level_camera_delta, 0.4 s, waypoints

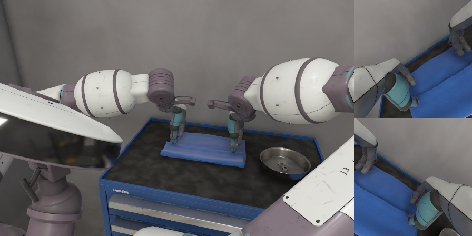R 205 480 829, 0 100 0, 25 0 97, 33, tips 21 31 153, 30 85 154, 6 85 154. L 2 480 881, -1 100 -1, -25 -1 -97, 33, tips 21 -31 153, 30 -85 154, 6 -85 154. Camera 518, 0 42 91, 100 -1 0

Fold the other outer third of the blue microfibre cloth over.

R520504571501500500501t500500500i500501500 L518506571501500500501t500501500i500499500m500499500
